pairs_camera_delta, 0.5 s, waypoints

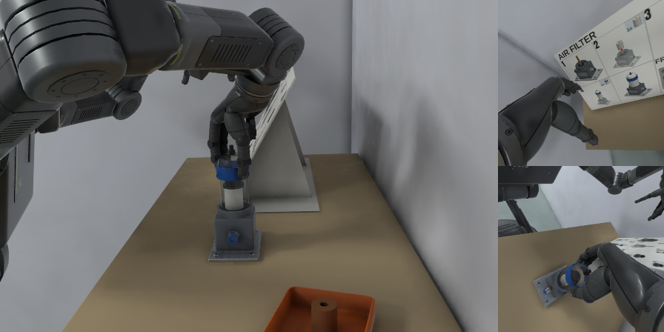R -27 1 833, 4 97 25, -50 -20 84, 44, tips 13 17 124, 24 76 126, 6 75 125, -10 43 56, -22 42 51. L -100 -219 1282, 4 97 26, -97 10 -21, 96, tips 15 12 123, 21 -106 124, 4 -106 125, -13 -107 122, -28 -104 102. Base. Camera 357, -4 -96 -26

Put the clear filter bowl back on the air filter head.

R: position x=-1 y=+1 z=-1 rotation rx=+2.1 ry=+39.8 rz=+10.5 grip=-13 thumb thumb_x=+0 thumb_y=-1 thumb_z=+0 index index_x=-1 index_y=+0 index_z=+0 middle middle_x=+0 middle_y=+1 middle_z=+0 ring ring_x=+0 ring_y=+0 ring_z=+0 little little_x=+0 little_y=+0 little_z=+0 | L: position x=+0 y=+0 z=-1 | base forward=+0 left=+0 turn_left=+0.0
